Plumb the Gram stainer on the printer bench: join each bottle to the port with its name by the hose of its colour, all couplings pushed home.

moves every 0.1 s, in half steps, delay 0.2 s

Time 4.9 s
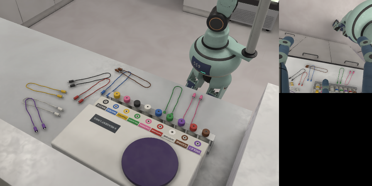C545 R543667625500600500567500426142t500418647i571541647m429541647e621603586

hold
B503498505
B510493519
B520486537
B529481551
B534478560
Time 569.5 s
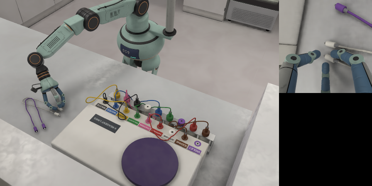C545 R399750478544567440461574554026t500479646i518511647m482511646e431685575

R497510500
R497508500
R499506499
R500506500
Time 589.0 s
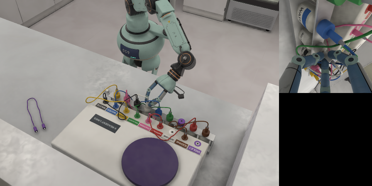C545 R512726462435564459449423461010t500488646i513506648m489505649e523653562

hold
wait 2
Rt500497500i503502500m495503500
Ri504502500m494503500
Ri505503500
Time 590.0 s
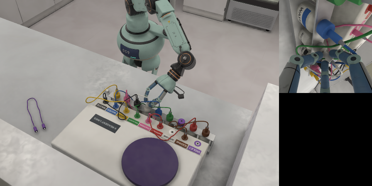C545 R512726462435564459449423461019t500485646i518508648m484507649e522653562

hold
hold
Ri500501500
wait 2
R497492497503500491500t500495500i501501500m499501500
R496486496504500482500
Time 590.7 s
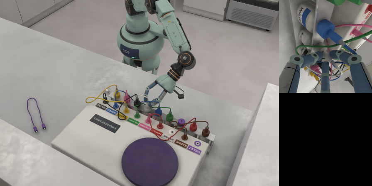C545 R512726462435564459449423461019t500485646i516509647m484509647e522653562

R493482496507500476500
R493482496508500477500i501501500
R496488496505500486500
R501496499503500494500i501501500
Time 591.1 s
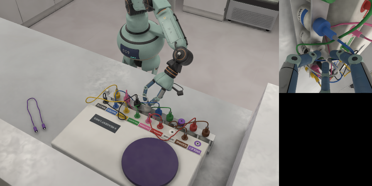C545 R511723461444574462440432458023t500480646i517509647m483510647e519650562

hold
R500500500i501501500
Ri494497501m506497501
Ri491495498m510495497
Ri490495497m510494496
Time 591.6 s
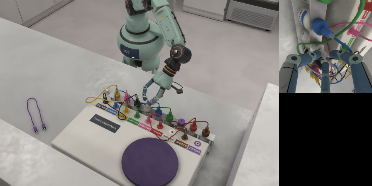C545 R511723461447577464437436457024t500480646i518510646m483510647e518649562

Ri489494494m511493494
Ri489494494m511494494
Ri488494493m511494493
Ri487496493m511496494
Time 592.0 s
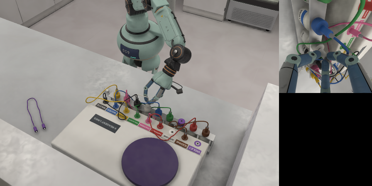C545 R511723461447577464437436457012t500480646i510505645m490505645e518649562

hold
Ri488498494m511498495
hold
hold
